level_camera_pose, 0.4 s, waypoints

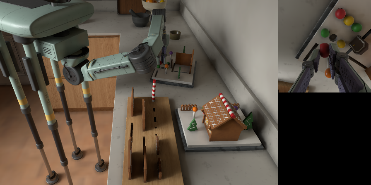R 122 595 1127, 7 99 -15, 94 -2 35, 18. Base. Camera 682, 0 59 81, 100 0 0
R531649532507599485594498535018 B500500500

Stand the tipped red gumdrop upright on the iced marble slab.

R530649528534591476561498579015
